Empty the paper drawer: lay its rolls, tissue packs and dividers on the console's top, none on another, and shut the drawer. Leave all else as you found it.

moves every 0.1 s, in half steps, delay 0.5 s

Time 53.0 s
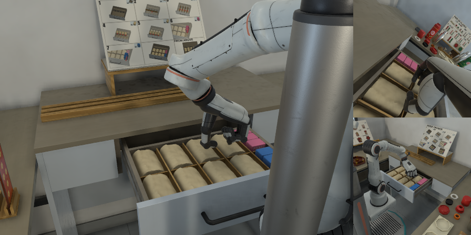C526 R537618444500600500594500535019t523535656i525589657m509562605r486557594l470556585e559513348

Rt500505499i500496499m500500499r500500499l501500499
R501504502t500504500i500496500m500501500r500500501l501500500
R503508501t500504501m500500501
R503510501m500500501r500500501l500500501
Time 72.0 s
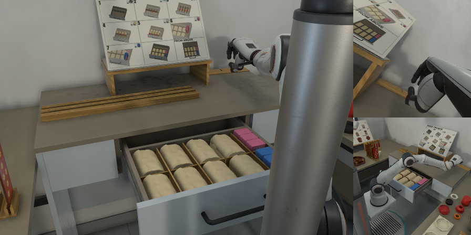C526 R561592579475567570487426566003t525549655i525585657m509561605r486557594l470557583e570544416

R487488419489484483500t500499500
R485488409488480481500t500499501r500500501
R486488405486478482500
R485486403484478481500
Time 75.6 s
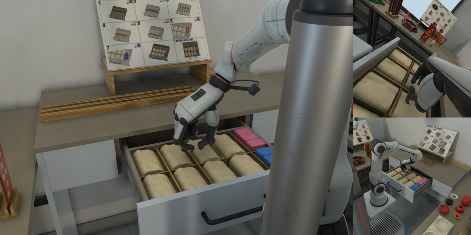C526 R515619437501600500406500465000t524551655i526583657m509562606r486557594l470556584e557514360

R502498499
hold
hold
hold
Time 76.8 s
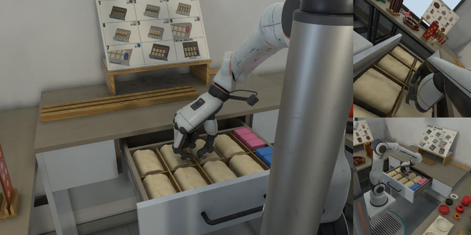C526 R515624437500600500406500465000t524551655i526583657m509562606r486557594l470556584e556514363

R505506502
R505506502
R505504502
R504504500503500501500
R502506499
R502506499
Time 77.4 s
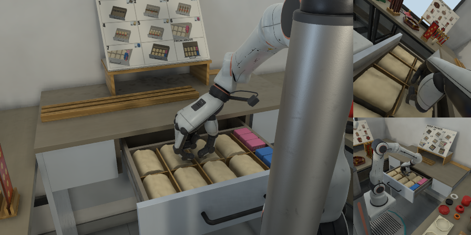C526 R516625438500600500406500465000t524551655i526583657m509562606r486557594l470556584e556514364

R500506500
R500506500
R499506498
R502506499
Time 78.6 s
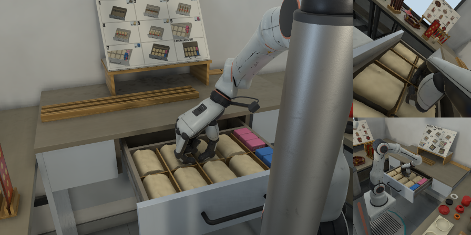C526 R516629438500600501406500465000t525552654i526583657m509562606r486557594l470556584e556514365

Rt499498501
hold
Ri500501500
Rt500504500i501495500
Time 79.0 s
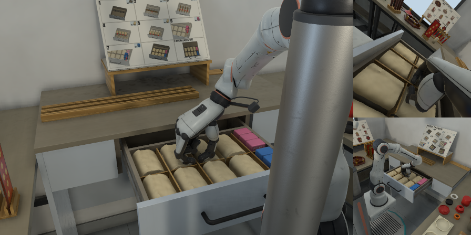C526 R516629438500600501406500465000t525552654i526582656m509562606r486557594l470556584e556514366

Rt500505500i500495500
Ri500495500
Rt500503501i500501500
Rt500503501
Rt500503501
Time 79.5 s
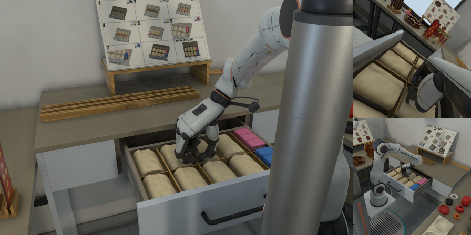C526 R516629438500600501406500465000t524551654i526582656m509562606r486557594l470556584e556514365

Rt499504500
Rt500501499i500497499m500499499r500500499
Rt500502498i500495498m500499496r500500497l500500498
Rm500499495r500500496l500500497
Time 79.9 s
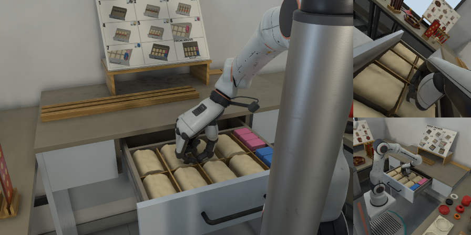C526 R516629438500600501406500465000t525557654i526579657m509562606r486557594l470556584e556514365

R502500499m500500496r500500496l500500496
Rt500503498i501495498m500500496r500500496l500501497
Rt500504498m500500496r500501496l500501497
Ri501494497m500500496r500501497l501501497
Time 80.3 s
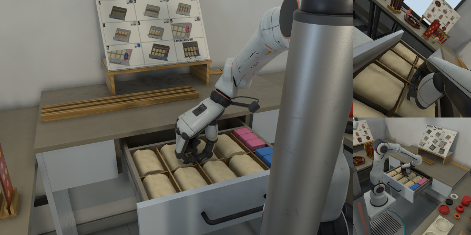C526 R516629438500600501406500465000t525560655i526580657m509562606r486557594l470556584e556514365

Rt500505498m500501496r500501497l500501497
R500498500t500506497i501493496m500501497r500501497l500501497
Rt501506497m500501497r499501497
R500496500t501507497i502492496m500501497r499501497l500501498
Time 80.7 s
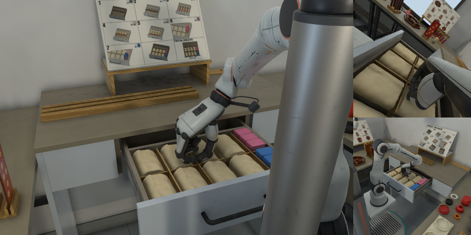C526 R516629438500600501406500465000t525559654i526579657m509562600r486557589l470556580e556514365

R502494499498502501500
R500492500t501508496i502491495m500501497r500502497l500501498
R500492500
R500492500
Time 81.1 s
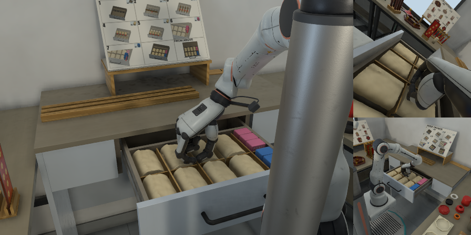C526 R516629438500600501406500465000t525559654i526579657m509563595r486558585l469558576e556514365

R499492498
R499488498
R502484499
R502482499
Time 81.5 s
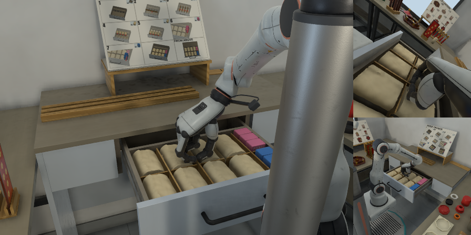C526 R516628438500600500406500466000t525559654i527579657m509564591r486559582l469559574e556514365

R502480499499500498500
R499480498
R499480498
R500480500
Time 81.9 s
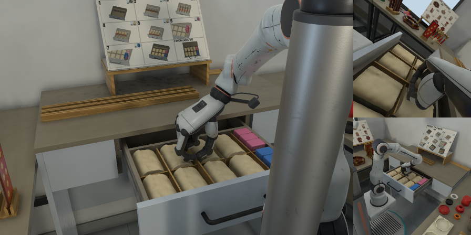C526 R516626438499600500406500466000t525559654i527579657m509564590r486560580l469559573e557514364

R500480500
R500480500
R502480499
R500480500
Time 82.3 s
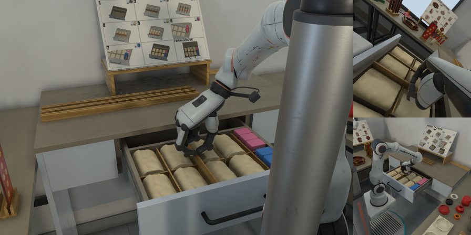C526 R516622438500600500406500466000t525559654i527579657m509564590r486560580l469559573e557514362

R498478501
R498478501
R500480500
R501480497
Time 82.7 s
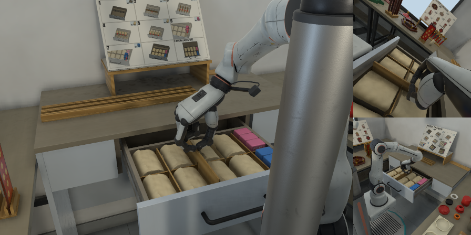C526 R516618438500600500406500466000t525559654i527579657m509564590r486560580l469559573e557514361

R501478497
R502472499
R501460502
R500452500
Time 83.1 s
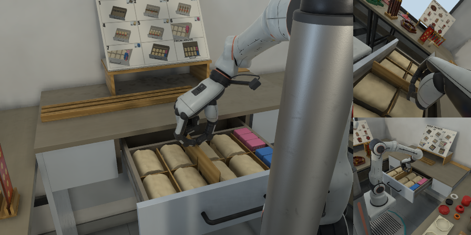C526 R515613438500600500406500466000t525559654i527579657m509564590r486560580l469559573e557513359

R502452499
R502452499
R502450499
R501452497
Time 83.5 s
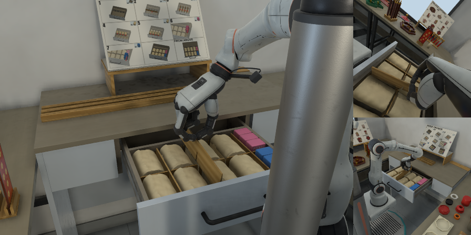C526 R516608438500600500406500466000t525559654i527579657m509564590r486560580l469559573e557513357

R501452497
R502458499
R501468502
R501480502
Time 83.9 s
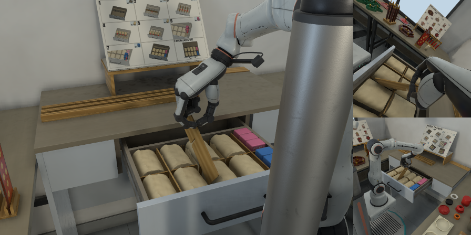C526 R516598438500600500406500466000t525559654i527578656m509564590r486560580l469559573e558513355

R500492500
hold
hold
hold
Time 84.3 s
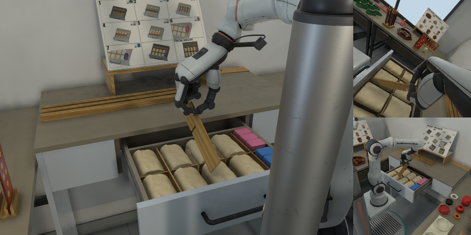C526 R516588438500600500406500466000t525559654i527578656m509564590r486560580l469559573e558513353

R500492500500502500500
R496484500500504500500
R490474502501510502500
R484464502501516502500
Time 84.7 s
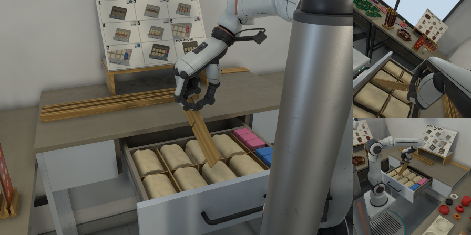C526 R516585438500600500406500466000t525559654i527578656m509564590r486560580l469559573e558513353

R480454504500520500500
R476450505502520499500
R471452507503522501500
R465458510503524503500
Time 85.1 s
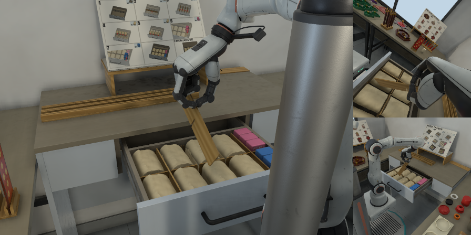C526 R515583439500600500405500468000t525559654i527578656m509564590r486560580l469559573e558513353

R456468513505526507500
R446478517507526508500
R436490519507526508500
R429498522510528509500
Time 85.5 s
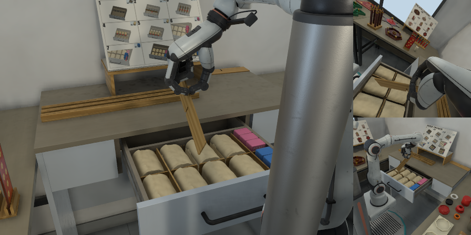C526 R510573440500600500402500483000t524559654i527578656m509564590r486560580l469559573e558513350

R427500522511528511500
R427498522511528511500
R428498524513528510500
R428500524513528510500
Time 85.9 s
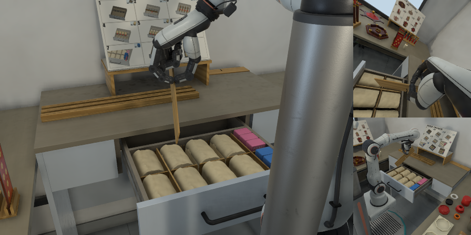C526 R499567444498600503400498502000t524559654i527578656m509564590r486560580l469559573e559513347

R428500524513528510500
R430500524511528511500
R428500524511528511500
R428502524513528510500
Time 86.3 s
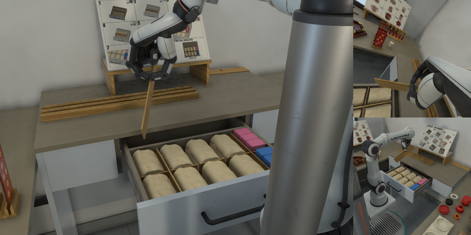C526 R482567449494599509403492523000t524559654i527578656m509564590r486560580l469559573e559513346

R427502522513530510500
R430502524513528510500
R430500524511528511500
R432500525511528511500
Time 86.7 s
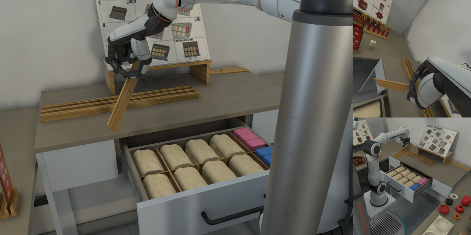C526 R466567455492598516411485543000t524559654i527578656m509564590r486560580l469559573e559513348

R439500531511526513500
R443504535512526515500
R450508537511526517500
R451506539511526517500
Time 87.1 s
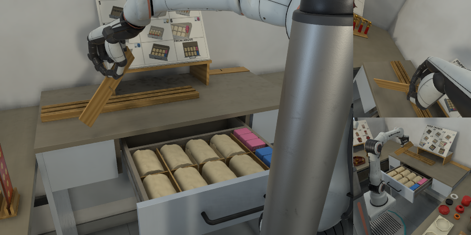C526 R450568461490596525423477560000t524559654i527578656m509564590r486560580l469559573e556513352

R452506541511526517500
R448508542511526517500
R449508544511528517500
R450506543511528517500
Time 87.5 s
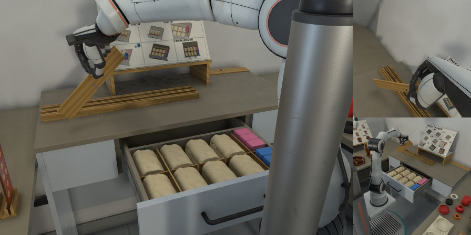C526 R436568469487594533440467573000t524559654i527578656m509564590r486560580l469559573e548514358

R456508541510524515500
R460512541510520513500
R471514541508516510500
R478516541504510505500
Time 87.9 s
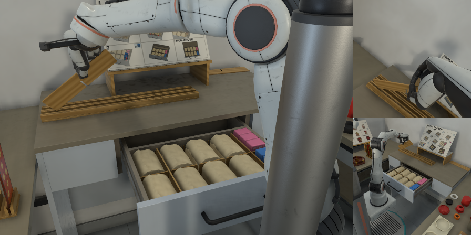C526 R424570478483590541460456581000t524559654i527578656m509564590r486560580l469559573e538517365

R483516539503504503500
R486518536t503508495i501492496m500500499r500501499l501500499
R490520534
R492518535
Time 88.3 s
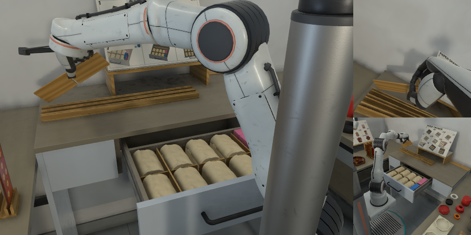C526 R415572488481586548480449583000t524559654i527578656m509564590r486560580l469559573e525522372

R492516533
R491512527
R497506519t501507497
R500502511
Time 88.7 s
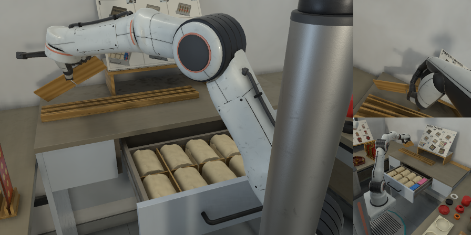C526 R410576496482585550483447583000t525559654i526578657m509564589r486561580l469559573e518528378

hold
Rt500505499
R502496499
Ri502490494
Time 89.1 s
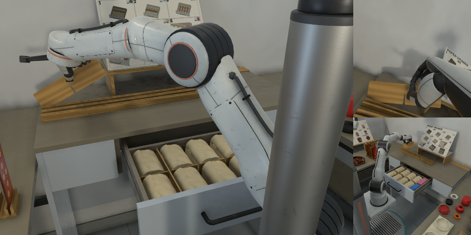C526 R408580503482585550483447583000t526561652i526579657m509564589r486561580l469559572e513533382

hold
R502496499
R501494502
R500494504
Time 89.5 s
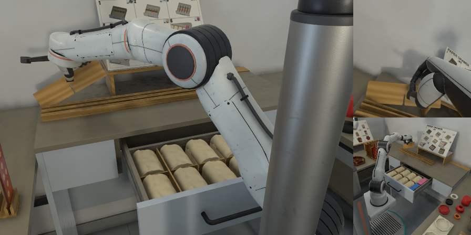C526 R408580504481584550483447583000t526562652i526579658m509564589r486561580l469559572e513534383

R498492507499500498500
R497490510
R497488510498500501500
R497490510498500501500
R496488512t500503499i502490493
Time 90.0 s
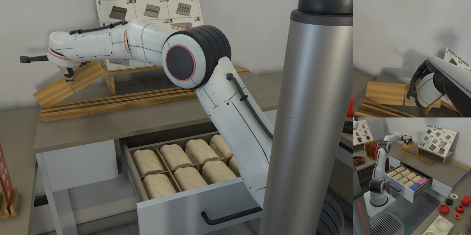C526 R407580505481584550483447583000t526562652i526579658m509564589r486561580l469559572e512534384

R496488512500500500500
R496490512
R496488510500500500500
R496488510498500501500
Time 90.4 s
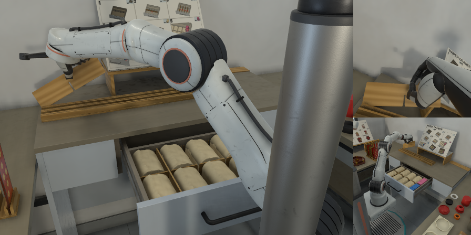C526 R406579507482585549483448584000t526562652i526579658m509564589r486561580l469559572e511536385

R496490510
R496490512500500500500t499503501i502490493
R496492512
R497494514
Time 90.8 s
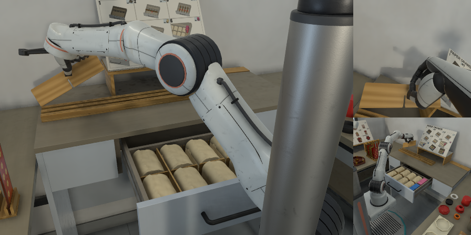C526 R405577510483585549483448584000t526562652i526579658m509564589r486561580l469559572e509539388

R498496516
R498498516
R495498515
R495498515t499502501i502489492
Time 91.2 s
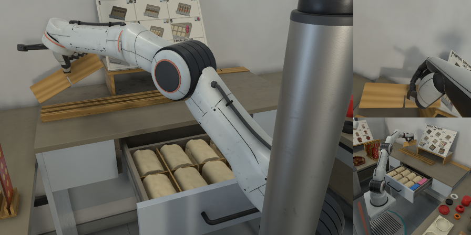C526 R403575512483586548483450585000t526562652i526579658m509564589r486561580l469559572e507542390

R497498514
R498496516
R497496514
R498498512
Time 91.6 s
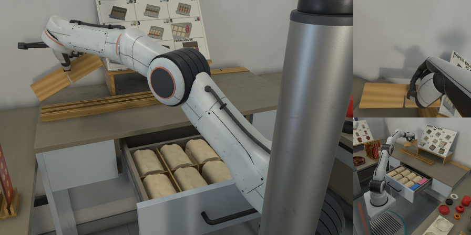C526 R402575516483586548483450585000t526562652i526579658m509564589r486561580l469559572e504546393

R500496506
R501496504
hold
hold
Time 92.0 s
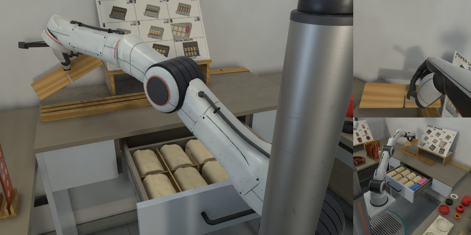C526 R401575520483586548483450585000t526562652i526579658m509564589r486561580l469559572e502552396

hold
hold
hold
R506496498
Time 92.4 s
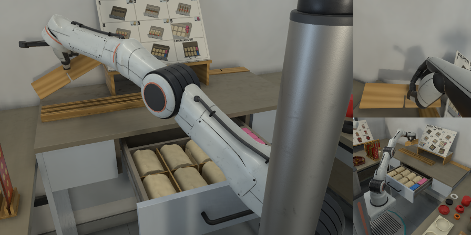C526 R400575522483586548483450585000t526562652i526579658m509564589r486561580l469559572e500556398

hold
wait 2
R502498499498498501500
R503500501498496501500
R503504503500492500500
